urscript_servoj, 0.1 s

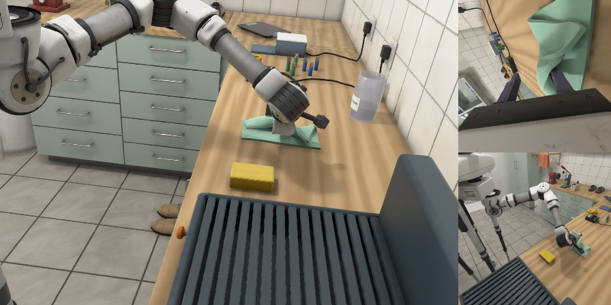R joints -18 107 113 101 125 99 -37, 831 -105 910, 62 58 -53, -38 -36 -85, 61. Torso joints 604. Camera 102 -737 1361, 57 64 -51, 78 -63 7
servoj([-0.3124, 1.8652, 1.9803, 1.7590, 2.1762, 1.7220, -0.6536])
rq_move(114)
set_torso([0.604])

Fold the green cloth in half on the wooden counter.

servoj([-0.3188, 1.8747, 1.9737, 1.7572, 2.1711, 1.7181, -0.6421])
rq_move(93)
